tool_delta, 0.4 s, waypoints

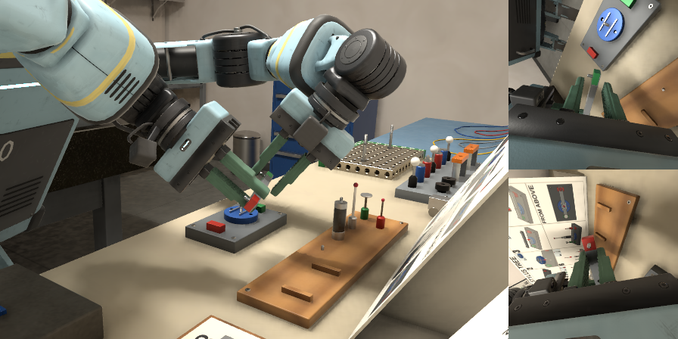R 6 193 581, 77 62 -14, -61 79 11, 15. L 26 190 654, -60 79 11, 78 61 -14, 30. Camera 310, 1 26 96, 100 -4 0

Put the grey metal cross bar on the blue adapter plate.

R500500499500500500485 L500500486500500500500
